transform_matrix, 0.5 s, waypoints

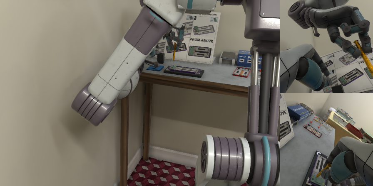R 631 251 939, -6 -8 -100, -28 -96 9, 0, tips 22 46 153, 24 70 155, 9 56 79. L 707 349 906, 88 -31 -36, -41 -10 -91, 0, tips 22 -45 154, 25 -71 155, 9 -55 93. Base. Camera -818 214 1254, 92 13 -37, 15 -99 3
right matrix: 0.959 -0.277 -0.057 0.631 -0.281 -0.957 -0.076 0.251 -0.033 0.089 -0.995 0.939; gripper: 0.000; thumb: 0.022 0.046 0.153; index: 0.024 0.070 0.155; middle: 0.009 0.056 0.079
left matrix: -0.247 -0.408 0.879 0.707 -0.944 -0.103 -0.313 0.349 0.219 -0.907 -0.359 0.906; gripper: 0.000; thumb: 0.022 -0.045 0.154; index: 0.025 -0.071 0.155; middle: 0.009 -0.055 0.093
base: 0.000 0.000 0.000

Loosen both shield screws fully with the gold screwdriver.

right matrix: 0.949 -0.310 -0.060 0.633 -0.314 -0.947 -0.075 0.251 -0.033 0.090 -0.995 0.935; thumb: 0.022 0.055 0.151; index: 0.026 0.060 0.152
left matrix: -0.247 -0.408 0.879 0.707 -0.944 -0.104 -0.313 0.349 0.219 -0.907 -0.359 0.906; gripper: 0.001; index: 0.024 -0.071 0.156
